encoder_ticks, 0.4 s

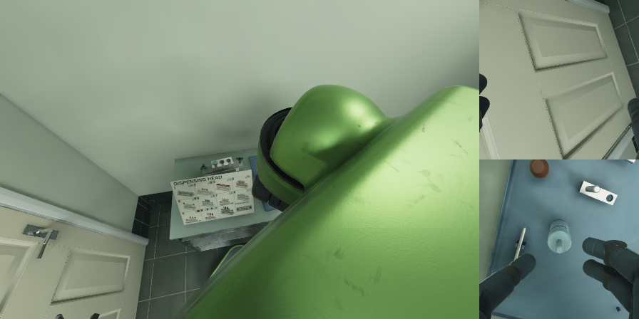R joints 81 28 55 39 -71 103, 231 -781 127, 0 0 -100, -97 23 0, 44, tips 0 -31 146, 12 30 146, -12 30 146. L joints 36 -13 114 2 -96 -20, 427 421 185, 68 18 -71, -68 -18 -71, 126, tips 0 75 145, 12 -74 147, -12 -74 147. Torso joints 817. Base. Head -52 55. Camera 76 -59 992, 35 -45 -82, -79 -61 0
2974,2372,2674,2491,1244,3220,44,0,-31,146,12,30,146,-12,30,146,2454,1902,3340,2069,956,1816,126,0,75,145,12,-74,147,-12,-74,147,817,0,0,2048,1456,2673

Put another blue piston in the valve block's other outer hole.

2973,2379,2642,2496,1264,3203,44,0,-31,146,12,30,146,-12,30,146,2454,1902,3340,2069,956,1816,126,0,75,145,12,-74,147,-12,-74,147,817,0,0,2048,1457,2673
